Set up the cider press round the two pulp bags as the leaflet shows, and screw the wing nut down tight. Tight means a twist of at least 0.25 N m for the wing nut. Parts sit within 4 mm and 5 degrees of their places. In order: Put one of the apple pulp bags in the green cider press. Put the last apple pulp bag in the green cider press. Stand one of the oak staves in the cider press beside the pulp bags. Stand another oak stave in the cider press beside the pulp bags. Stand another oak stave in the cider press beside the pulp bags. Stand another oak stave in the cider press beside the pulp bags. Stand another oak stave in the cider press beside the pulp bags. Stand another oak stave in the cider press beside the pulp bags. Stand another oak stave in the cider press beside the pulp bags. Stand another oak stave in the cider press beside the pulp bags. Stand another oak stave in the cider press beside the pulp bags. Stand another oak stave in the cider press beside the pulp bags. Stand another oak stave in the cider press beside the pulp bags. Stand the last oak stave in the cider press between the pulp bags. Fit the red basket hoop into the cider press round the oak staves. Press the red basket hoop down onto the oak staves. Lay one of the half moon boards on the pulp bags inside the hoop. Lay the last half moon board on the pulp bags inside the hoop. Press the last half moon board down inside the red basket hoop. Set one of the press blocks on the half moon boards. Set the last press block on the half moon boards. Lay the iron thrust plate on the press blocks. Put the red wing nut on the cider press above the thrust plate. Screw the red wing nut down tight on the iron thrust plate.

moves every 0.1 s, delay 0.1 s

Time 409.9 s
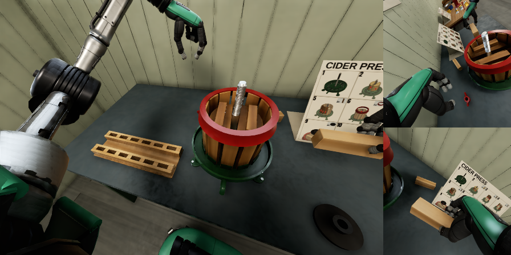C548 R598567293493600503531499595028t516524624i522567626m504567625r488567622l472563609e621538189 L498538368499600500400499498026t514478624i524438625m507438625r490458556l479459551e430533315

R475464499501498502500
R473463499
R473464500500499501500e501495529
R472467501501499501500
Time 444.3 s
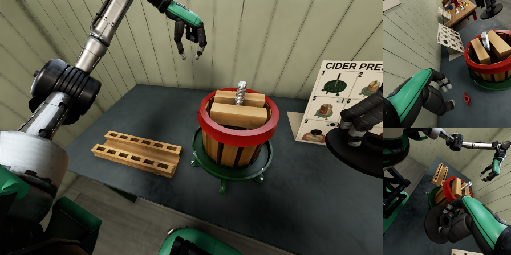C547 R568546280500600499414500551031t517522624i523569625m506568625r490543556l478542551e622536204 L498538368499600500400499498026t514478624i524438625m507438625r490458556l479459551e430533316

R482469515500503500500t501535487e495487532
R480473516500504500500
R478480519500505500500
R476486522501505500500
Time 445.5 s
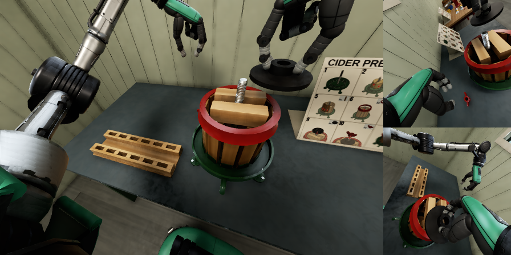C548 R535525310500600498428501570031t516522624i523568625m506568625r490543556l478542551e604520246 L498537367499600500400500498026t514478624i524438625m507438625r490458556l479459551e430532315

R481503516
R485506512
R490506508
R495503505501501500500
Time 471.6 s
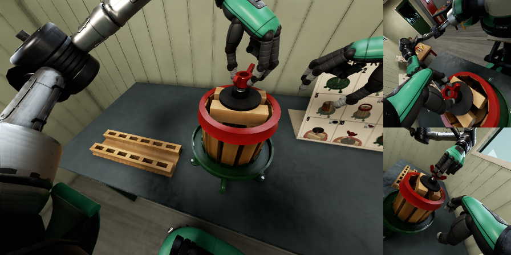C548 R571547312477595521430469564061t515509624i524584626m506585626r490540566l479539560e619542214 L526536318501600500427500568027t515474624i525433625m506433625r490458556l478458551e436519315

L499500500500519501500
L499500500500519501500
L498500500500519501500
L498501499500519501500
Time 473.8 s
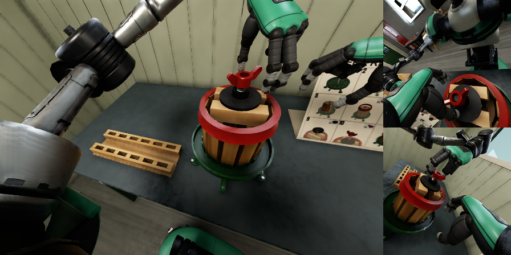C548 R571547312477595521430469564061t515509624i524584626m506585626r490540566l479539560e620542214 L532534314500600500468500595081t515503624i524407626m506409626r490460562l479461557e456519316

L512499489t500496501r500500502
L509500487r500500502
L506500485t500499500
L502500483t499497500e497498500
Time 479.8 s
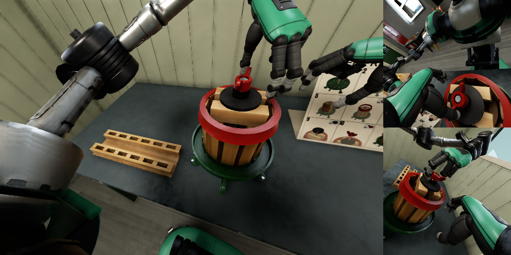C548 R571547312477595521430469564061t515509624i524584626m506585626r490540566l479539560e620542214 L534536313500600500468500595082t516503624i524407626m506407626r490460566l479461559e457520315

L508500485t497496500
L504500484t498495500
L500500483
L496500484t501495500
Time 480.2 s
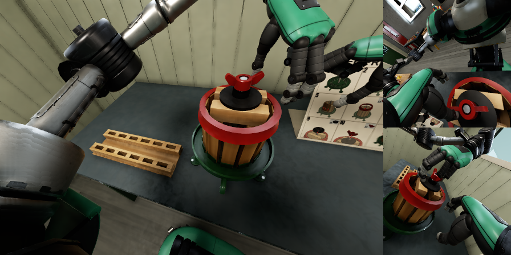C548 R571547312477595521430469564061t515509624i524584626m506585626r490540566l479539560e620542214 L537536307499600500468500595081t513502624i524407626m506407626r490460566l479461559e459520315

L492500485
L489500487t503496500
L486500490t503497500e484500501
L484500493t504498501
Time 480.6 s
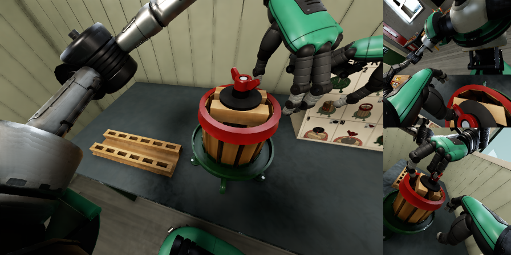C548 R571547312477595521430469564061t515509624i524584626m506585626r490540566l479539560e620542214 L534536301500600500468500595077t512499624i524407626m506407626r490460566l479461559e455521316

L484500497
L484501502t504500501
L484500506t504501500
L486500510t504502500
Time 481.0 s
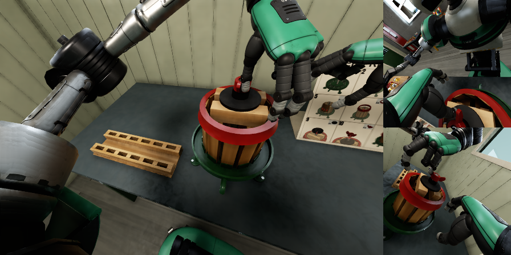C548 R571547312477595521430469564061t515509624i524584626m506585626r490540566l479539560e620542214 L528537300500600500469500595075t514496625i524407626m506407626r490460566l479461559e449522317

L488500513t503503500
L492500515t502504500
L495500517t501504500
L499500518t501504500
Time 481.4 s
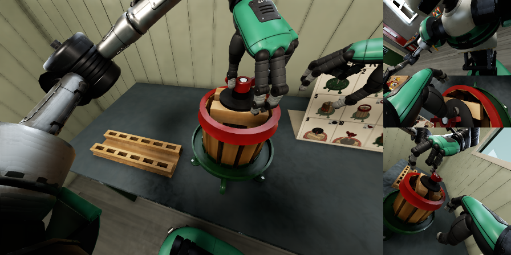C548 R571547312477595521430469564061t515509624i524584626m506585626r490540566l479539560e620542214 L523537305500600500469500595075t517497625i524407626m506407626r490460566l479461559e445524317

L504499517t500504499
L508500515t499504499e510494500
L512500512t498504499
L514500508t497503500
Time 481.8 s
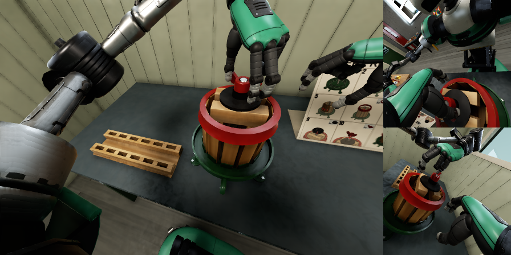C548 R571547312477595521430469564061t515509624i524584626m506585626r490540566l479539560e620542214 L524537312500600500468500595078t518500624i524407626m506407626r490460566l479461559e448522317

L516500504t497502500
L518500499t496500500
L519500495
L516500493t496498500
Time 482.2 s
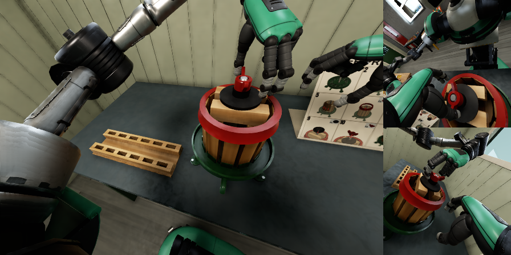C548 R571546312477595521430469564061t515509624i524584626m506585626r490540566l479539560e620541214 L531537314499600500468500595081t517503624i524407626m506407626r490460566l479461559e455521316

L511500493t496497500
L506500495
Lt498496500
hold
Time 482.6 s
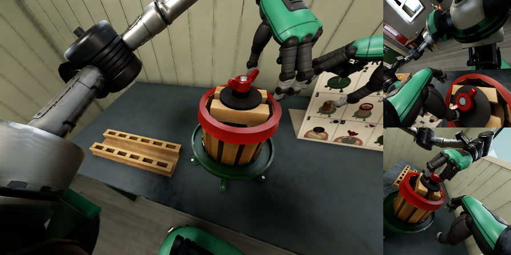C548 R571546312477595521430469564061t515509624i524584626m506585626r490540566l479539560e620541214 L536537311499600500468500595081t514502624i524407626m506407626r490460566l479461559e459520315

Lt499496500
hold
Lt500497500
L501499498
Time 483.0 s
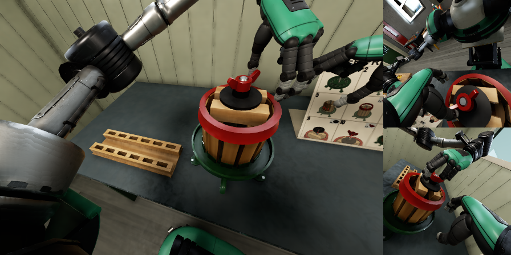C548 R571546312477595521430469564061t515509624i524584626m506585626r490540566l479539560e620541214 L536537311500600500468500595079t514500624i524407626m506407626r490460566l479461559e459520315

L502500496
L503500494
L503499494t501497501
L503499494
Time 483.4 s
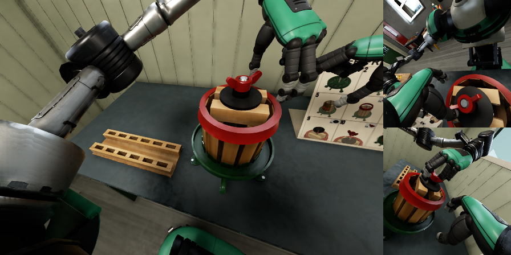C548 R571546312477595521430469564061t515509624i524584626m506585626r490540566l479539560e620541214 L537537310500600500468500595079t514500624i524407626m506407626r490460566l479461559e459520315

L502499494
L501500494
L501500495
L501500495
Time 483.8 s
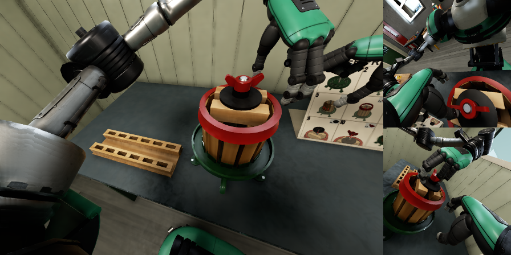C548 R571546312477595521430469564061t515509624i524584626m506585626r490540566l479539560e620541214 L538537308500600500468500595078t515500624i524407626m506407626r490460566l479461559e460521315

L500500494
L499500493e496498500
L499500493t501497500
L498499494
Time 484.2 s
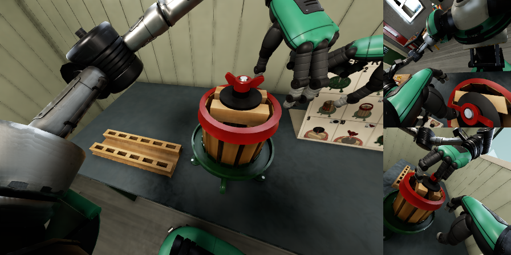C548 R571547312477595521430469564061t515509624i524584626m506585626r490540566l479539560e620542214 L538537305500600500468500595078t514500624i524407626m506407626r490460566l479461559e459521315

L498499495
L498499495
L498500494
L497499494t502499500
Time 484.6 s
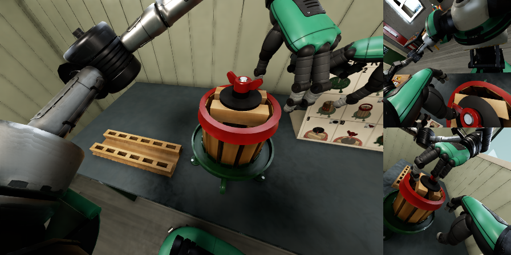C548 R571547312477595521430469564061t515509624i524584626m506585626r490540566l479539560e620542214 L537537303500600500468500595077t514499624i524407626m506407626r490460566l479461559e458521315

L496499494
L496500495
L495500495
L495500496
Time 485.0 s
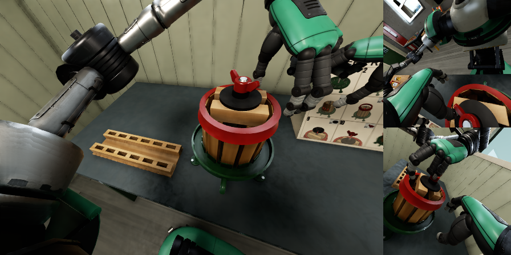C548 R571547312477595521430469564061t515509624i524584626m506585626r490540566l479539560e620542214 L536538301500600500469500595078t514499624i524407626m506407626r490460566l479461559e456521316

L495500496t502499501
L495500497
L495499497
L494499498
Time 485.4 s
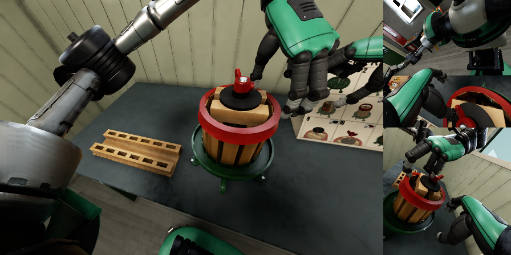C548 R571547312477595521430469564061t515509624i524584626m506585626r490540566l479539560e620542214 L534538300500600500469500595078t514499625i524407626m506407626r490460566l479461559e454522316

L494499498t503500500
L494500498
L494500498
L493499499t503501500
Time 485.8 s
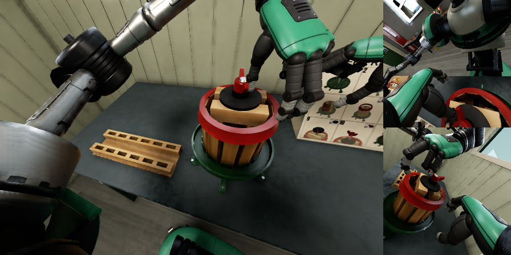C548 R571547312477595521430469564061t515509624i524584626m506585626r490540566l479539560e620542214 L531538299500600500469500595077t515499625i524407626m506407626r490460566l479461559e451522316

L493499500
L494499500
L494500501
L494500501t502502500
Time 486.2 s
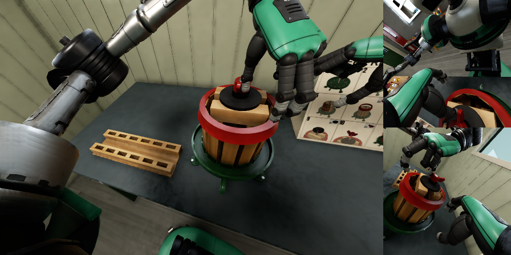C548 R571547312477595521430469564061t515509624i524584626m506585626r490540566l479539560e620542214 L529537299500600500469500595077t515499625i524407626m506407626r490460566l479461559e450523317

L494500502e493498500
L494501502
L495501503t502502499
L495500504
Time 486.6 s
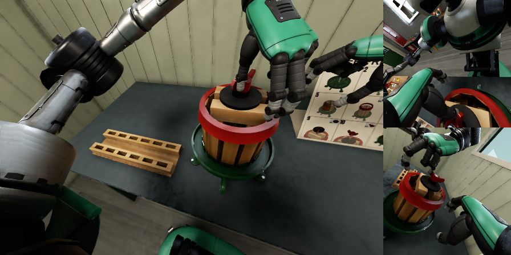C548 R571546312477595521430469564061t515509624i524584626m506585626r490540566l479539560e620541214 L526537299500600500469500595077t515499625i524407626m506407626r490460566l479461559e447522317

L495499504
L495499504t501503500
L496500504
L496500504
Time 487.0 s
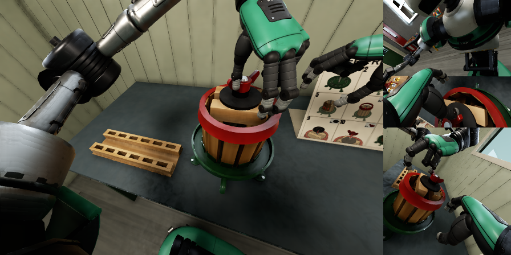C548 R571546312477595521430469564061t515509624i524584626m506585626r490540566l479539560e620541214 L524537301500600500469500595077t515498624i524407626m506407626r490460566l479461559e445523317

L496500505t501504499
L496500506t502505499
L499500500500500500500t502506499
Lt502508499
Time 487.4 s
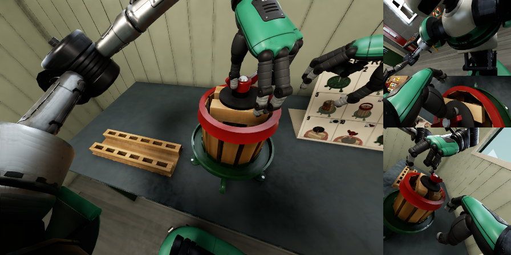C548 R571546312477595521430469564061t515509624i524584626m506585626r490540566l479539560e619541214 L523537303500600500469500595075t514496624i524407626m506407626r490460566l479461559e445523317

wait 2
Lt501505500
hold
L499500501500499500500
L501500500500493500500
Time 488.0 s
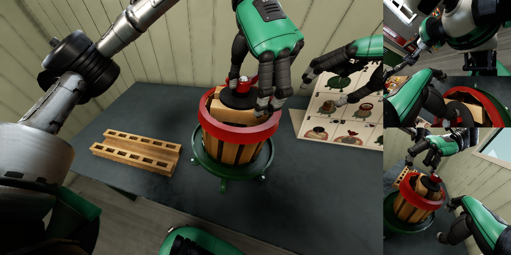C548 R571546312477595521430469564061t515509624i524584626m506585626r490540566l479539560e620541214 L524537302500600500469500595079t515501625i524407626m506407626r490460566l479461559e445523317

L505500500500486500500
L507500501500482500500t501503499
L508499501500481499500
L509499501500481499500t500500499
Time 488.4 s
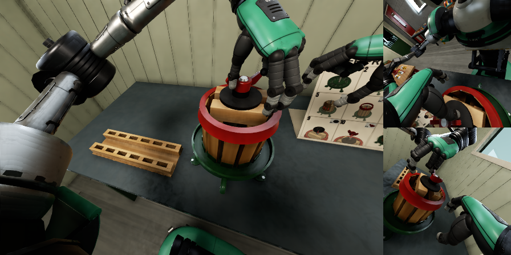C548 R571546312477595521430469564061t515509624i524584626m506585626r490540566l479539560e620541214 L526538302499600500450500586082t516503624i524407626m506407626r490460566l479461559e443523316

L508499501500481500500t499498500e490495498
L507500501500481500500t499497501
L508499502500481499500t499497501
L508500503500481499500
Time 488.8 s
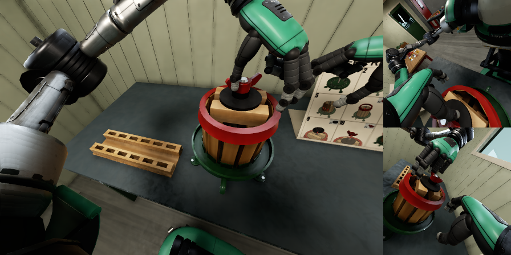C548 R571547312477595521430469564061t515509624i524584626m506585626r490540566l479539560e620542214 L530538303499600500427500569080t515502624i524407626m506407626r490460566l479461559e439522316

L507500504500481500500
L506500504500482500500e491492497
L506499504500482500500
L505499505501481500500
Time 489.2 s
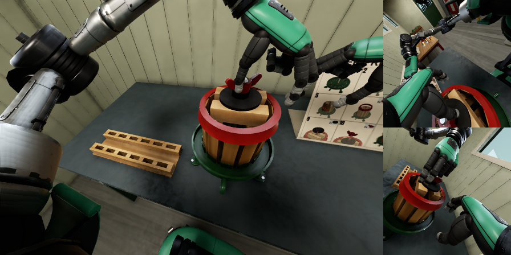C548 R571547312477595521430469564061t515509624i524584626m506585626r490540566l479539560e620542214 L533538305499600500411500545078t515500625i524407626m506407626r490460566l479461559e435520315

L505500505501481500500
L505500506500481499500
L504500506500481499500
L503500506500481500500
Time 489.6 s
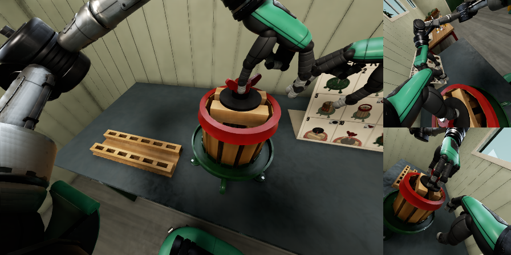C548 R571547312477595521430469564061t515509624i524584626m506585626r490540566l479539560e620542214 L535538308500600500402500517078t515500625i524407626m506407626r490460566l479461559e433517314

L503499506500482500500
L503500507501482500500e497489496
Re500502501 L502501507501481500500
L500500506500481500500e498489496
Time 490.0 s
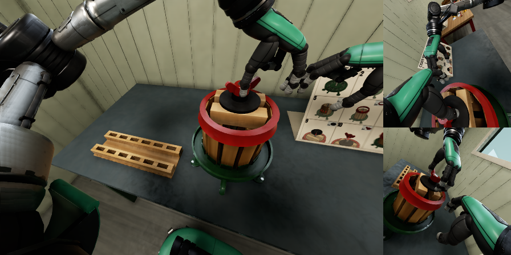C547 R571549313477595521430469564061t515509624i524584626m506585626r490540566l479539560e620543214 L537540311500600500401500489078t515500625i524407626m506407626r490460566l479461559e432516314

Re502507503 L500504508499481500500
L501495508501481499500e499485495
L499505507500481501500
L499496507501482500500
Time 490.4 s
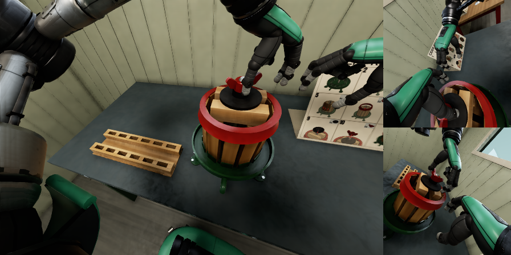C548 R571547312477595521430469564061t515509624i524585626m506585626r490540566l479539560e620542214 L537538313500600499408500461078t515500625i524407626m506407626r490460566l479461559e431510312

L497501505500482500500
L496501505500481500500
L497500506500481500500
L497501506500481501500e506489497
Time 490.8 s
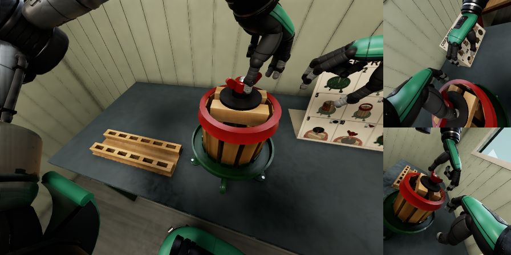C548 R571546312477595521430469564061t515509624i524585626m506585626r490540566l479539560e620542214 L536538316500600500423500437078t515500625i524407626m506407626r490460566l479461559e432506311

L497500505500481501500
L496500503501481500500
L495500502501481500500
L495501501500482500500
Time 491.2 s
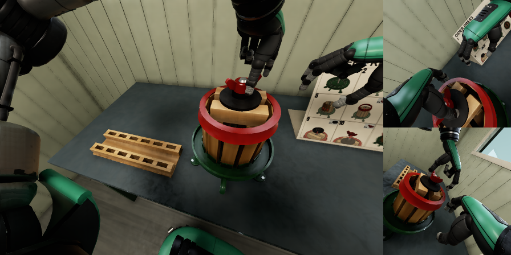C548 R571547312477595521430469564061t515509624i524585626m506585626r490540566l479539560e620542214 L534539319500600500444500417078t515500625i524407626m506407626r490460566l479461559e435502310

L495501501500482501500
L494500501500481501500e510489496
L494500500500481500500
L493500499500481500500
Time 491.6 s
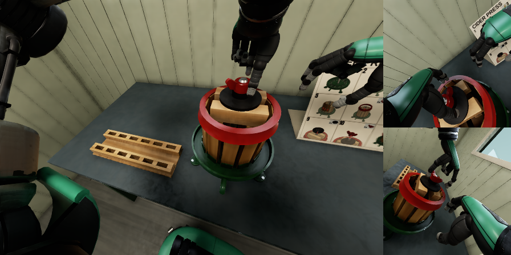C548 R571547312477595521430469564061t515509624i524585626m506585626r490540566l479539560e620542214 L532539319500600500470500405078t515500625i524407626m506407626r490460566l479461559e439499309

L493500499500481501500
L493501499500482501500
L493501498500482500500
L493501497500481500500e510491494
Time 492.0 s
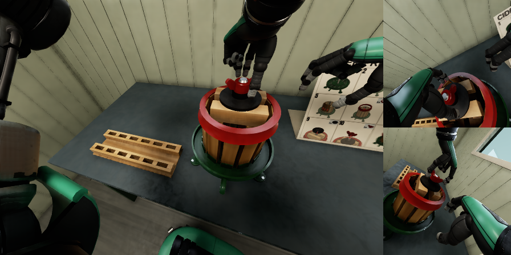C548 R571547312477595521430469564061t515509624i524585626m506585626r490540566l479539560e620542214 L529540319500600500498500400078t515500625i524407626m506407626r490460566l479461559e443496308

L493501497500481500500e510484489
L496500498500487501500
hold
hold
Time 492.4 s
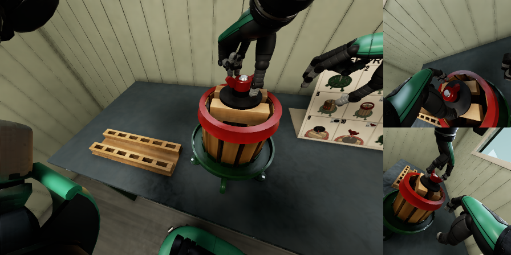C548 R570546311477595521430469564061t515509624i524585626m506585626r490540566l479539560e619542214 L526539317500600500521500402078t515500625i524407626m506407626r490460566l479461559e446490304

hold
L499499500m500501500
L500498501t500496500i500503500m500505500e499496498
hold
Lt500496500i500503500m500505500
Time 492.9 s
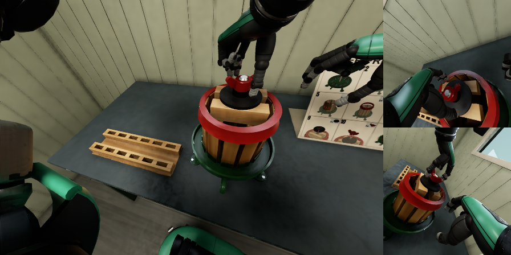C548 R571546311477595521430469564061t515509624i524585626m506585626r490540566l479539560e620542214 L526539318500600500520500402077t515499625i524407626m506408626r490460566l479461559e447490304

Lt500496500i500503500m500505500
Lt500496500i500503500m500505500
Lt500496500i500503500m500505500
L499499499t500496500i500503500m500505500
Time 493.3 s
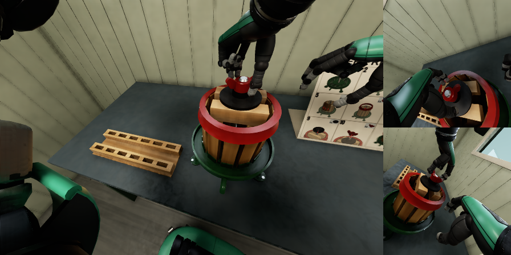C548 R571547312477595521430469564061t515509624i524585626m506585626r490540566l479539560e620542214 L526539318500600500520500402066t515494625i524412626m506415626r490460566l479461559e447490304

Lt500496500i500503500m500505500
Lt500496500i500504500m500506500
Lt500496500i500504500m500506500
Lt500496500i500504500m500506500
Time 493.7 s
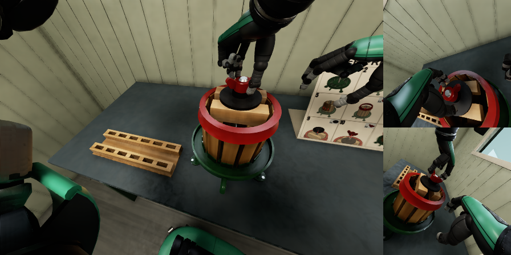C548 R571546312477595521430469564061t515509624i524585626m506585626r490540566l479539560e620542214 L526539318500600500520500402056t515489625i524415626m506422626r490460566l479461559e447490304

Lt500496500i500504500m500506500
Lt500496500i500504500m500506500
Lt500496500i500505500m500506500
Lt500496500i500505500m500506500
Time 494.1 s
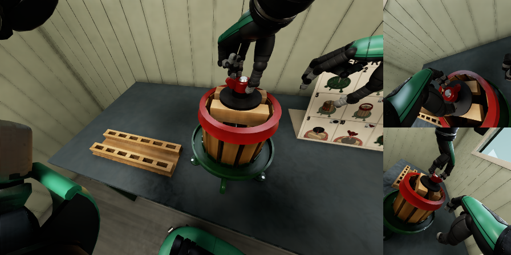C548 R571546312477595521430469564061t515509624i524585626m506585626r490540566l479539560e620542214 L526539318500600500520500402045t515485625i524421626m506429626r490460566l479461559e446490304

Lt500496500i500506500m500506500
Lt500495500i500506500m500506500
Lt500495500i500506500m500501499
Lt500499500i500506500
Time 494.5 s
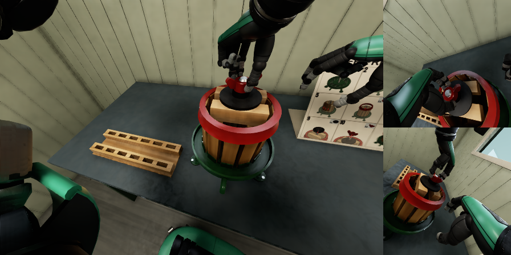C548 R571546312477595521430469564061t515509624i524585626m506585626r490540566l479539560e620542214 L526539318500600500520500402034t515480625i524428626m506435626r490460566l479461559e446490304

Li500506500
Li500506500
Lt501487497i499506498m500506497
Lt502473492i498512496m500512495r500500497l500499498
Lt503468490i498514495m500514495l501500497
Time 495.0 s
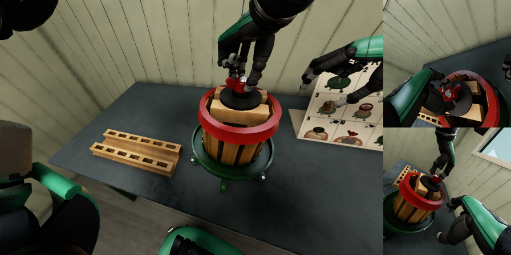C548 R571546312477595521430469564061t515509624i524585626m506585626r490540566l479539560e620542214 L526539318500600500520500402030t515479624i524434626m506435625r490460566l479461559e447490304

Li498515495m500514495r500500497l501500497
L501500499r500500497l501500497
L501500499m499514494
Lt503466488i498517494m499516493r500500497l500500498
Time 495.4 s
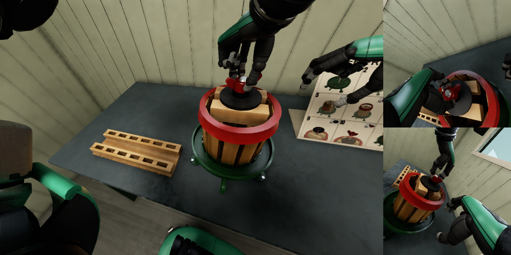C548 R571546312477595521430469564061t515509624i524585626m506585626r490540566l479539560e620542214 L526539318500600500521500402027t515477624i524434626m506436625r490460561l480461555e447490304

L501500499500502500500r500499497l500500498
L500500500500505500500t503469489m500515493l500500498
L500500500500507499500t504465486i497518493m500517492r500499497l500499498
L501500500500507499500t504461484i496520493m500519492r500499498
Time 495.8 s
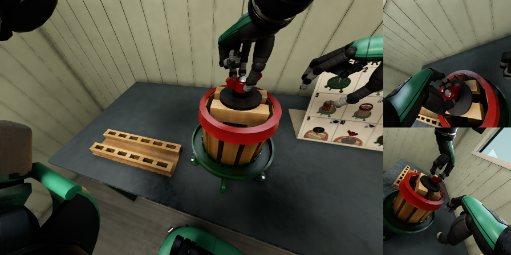C548 R571546312477595521430469564061t515509624i524585626m506585626r490540566l479539560e620542214 L526539318500600500515500401026t517476624i525434625m506436625r490459558l479461552e445491304

L501499500500507500500t503460483i496521492m500520491l500499499
L502499500500507500500r500499499l500499499
L503499499500508500500r500499499
L503499499500508499500
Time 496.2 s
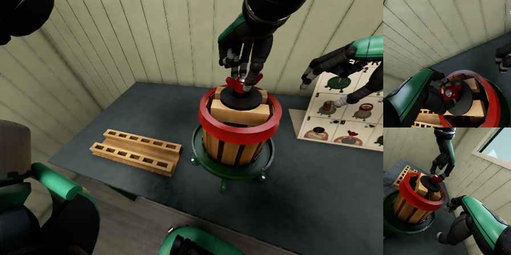C548 R571546312477595521430469564061t515509624i524585626m506585626r490540566l479539560e620542214 L526539318499600500506500400027t518476624i524433625m507436625r490458557l478459551e443491304

L503499499500506499500
L503499499500504499500
L503499499500503499500t500460483l500499500
L503499499500504499500
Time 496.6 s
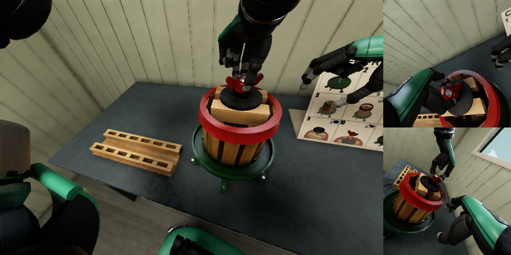C548 R571546312477595521430469564061t515509624i524585626m506585626r490540566l479539560e620542214 L526539318500600500499500400027t519476624i524433625m507436625r490458556l478459551e441492305

hold
L503500499500503500500
L503500499500503500500
L503499499500504499500t499460483m498519491
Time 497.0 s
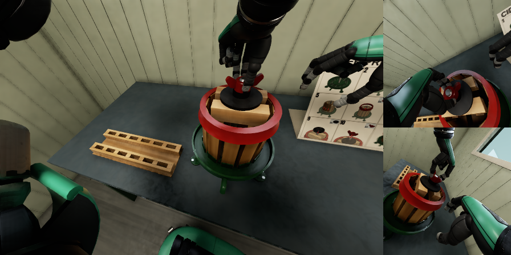C548 R571546312477595521430469564061t515509624i524585626m506585626r490540566l479539560e620542214 L526539318499600500496500400027t518476624i524433625m507436625r490458556l478458551e441492305

hold
L503499499499503499500
L502499500499503500500
L501500500500503500500
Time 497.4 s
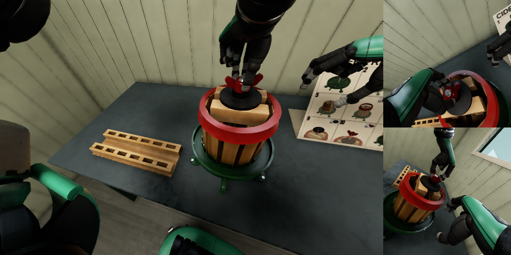C548 R571546312477595521430469564061t515509624i524585626m506585626r490540566l479539560e620542214 L526539318500600500492500400026t517476624i524434625m504436625r490458556l478458551e440493305

L501499500500505499500
L501499500500507499500
L501499500500506500500t499460483
L501499499500504500500
